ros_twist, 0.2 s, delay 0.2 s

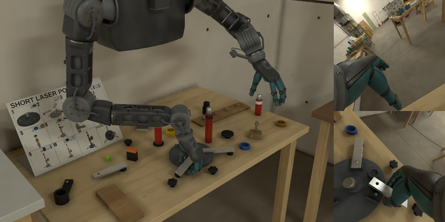R 232 13 32, -46 -5 -88, 82 36 -45, 36, tips 15 22 125, 21 72 126, 4 73 125, -13 73 122. L 376 264 282, 0 0 -100, -100 0 0, 96, tips 15 12 123, 21 -106 124, 4 -106 125, -13 -107 122. Base. Camera 1102 -769 805, -71 56 -42, 63 78 -2

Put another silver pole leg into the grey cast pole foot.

right_twist: {linear: {x: 0.000, y: 0.000, z: 0.000}, angular: {x: 0.00, y: 0.00, z: 0.00}}
right_gripper: {position: 0.011}
right_thumb: {thumb_x: 0.000, thumb_y: 0.015, thumb_z: 0.000}
right_index: {index_x: 0.000, index_y: -0.006, index_z: 0.001}
right_middle: {middle_x: 0.000, middle_y: -0.017, middle_z: 0.000}
right_ring: {ring_x: 0.000, ring_y: -0.017, ring_z: 0.000}
left_twist: {linear: {x: 0.000, y: 0.000, z: 0.000}, angular: {x: 0.00, y: 0.00, z: 0.00}}
left_gripper: {position: 0.096}
left_thumb: {thumb_x: 0.000, thumb_y: 0.000, thumb_z: 0.000}
left_index: {index_x: 0.000, index_y: 0.000, index_z: 0.000}
left_middle: {middle_x: 0.000, middle_y: 0.000, middle_z: 0.000}
left_ring: {ring_x: 0.000, ring_y: 0.000, ring_z: 0.000}
cmd_vel: {linear: {x: 0.000, y: 0.000}, angular: {z: 0.00}}
